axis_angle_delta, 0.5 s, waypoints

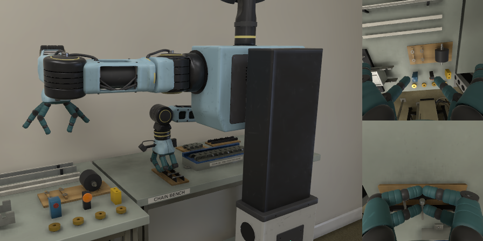R 323 122 17, 0 -5 -100, 100 -4 0, 0, tips 19 -7 108, 19 7 108, -19 8 109, -19 -9 109. L 372 475 221, 0 0 -100, -11 -99 0, 112, tips 19 92 115, 19 -92 115, -19 -32 131, -19 31 132. Base. Camera -739 708 483, 83 -51 -22, -52 -85 1

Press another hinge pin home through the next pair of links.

right position: -0.3 -1.4 5.1; rotation: 0.03 0.00 1.00 18.3; thumb: 0.0 0.0 0.0; index: 0.0 -0.1 -0.1; middle: 0.0 -0.3 -0.2; ring: 0.0 0.3 -0.2
left position: 0.0 0.0 0.0; thumb: 0.0 0.0 0.0; index: 0.0 0.0 0.0; middle: 0.0 0.0 0.0; ring: 0.0 0.0 0.0
